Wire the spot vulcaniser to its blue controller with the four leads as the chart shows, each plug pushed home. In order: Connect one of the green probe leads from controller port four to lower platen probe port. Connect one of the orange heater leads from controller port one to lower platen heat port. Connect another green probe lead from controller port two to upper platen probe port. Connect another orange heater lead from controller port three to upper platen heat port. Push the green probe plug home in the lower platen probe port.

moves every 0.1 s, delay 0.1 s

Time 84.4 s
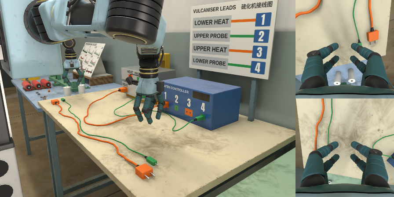C516 R501567435500600500558500581029t519478631i519523631m481523631r481478631e492493359 L396567577500600501405500469028t519522631i519478631m481477631r481522631e324493551

R491517449499520500500t500501500 L468517493500481500500t500501500i500500501m500500501r500500501
R493518459499515500500 L475518494500485500500t500500501i500499501m500500501r500501500
R496519469499511500500 L481519495500489500500
R498520480499507500500 L488519497
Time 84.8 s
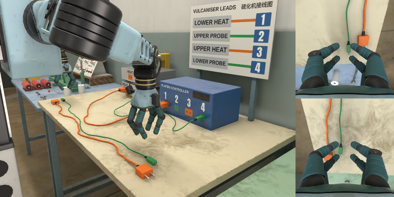C516 R498572416500600500577500564027t519478631i519522631m481522631r481478631e475497346 L384572574500600501415500447026t519521631i519480631m481479631r481520631e318492543

R500521488e498495498 L493520498500496500500
R501523494e509492503 L497521499
R501525497e515491506 L499524499
R501525498 L500524499
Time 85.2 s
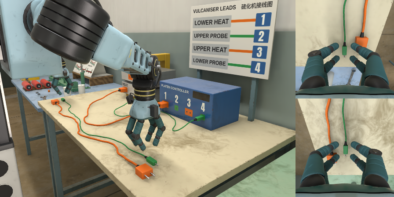C516 R498579411499600500581501559027t519479631i519522631m481522631r481478631e472497345 L381578573500600501419500441027t519522631i519478631m481479631r481521631e318492543

R500523499 L500522499
R500518500 L500517499
R500514500 L500513499500500500500
Le504504503
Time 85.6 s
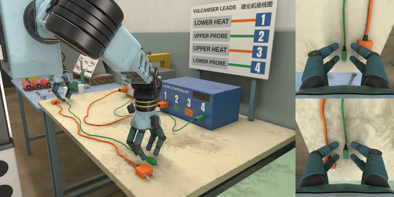C516 R498585411499600499581501559027t519479631i519522631m481522631r481478631e477495347 L382585573500600501419500441027t519522631i519478631m481479631r481521631e320492546

L500504499
hold
hold
hold
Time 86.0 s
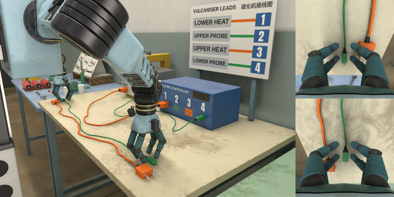C516 R498588411500600499581501559027t519479631i519522631m481522631r481478631e478496348 L382587573499600500419500441027t519522631i519478631m481479631r481521631e321493547

hold
hold
R500500501
R500501502 L499500500
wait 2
